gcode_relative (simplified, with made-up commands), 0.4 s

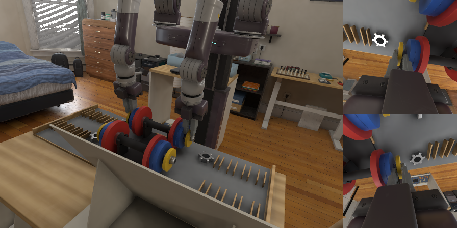R 394 -131 112, -21 0 -98, 0 -100 0, 16. L 393 123 110, -21 0 -98, 0 -100 0, 16. Base. Camera 979 330 455, -81 -39 -43, -47 88 9

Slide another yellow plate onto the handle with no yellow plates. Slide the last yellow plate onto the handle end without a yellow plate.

T1 G91 G1 X7.9 Y-10.4 Z70.1 A0.8 B-6.4 C2.7 S16.2
T2 G91 G1 X10.0 Y10.9 Z67.7 A-0.6 B-6.1 C-2.4 S16.2
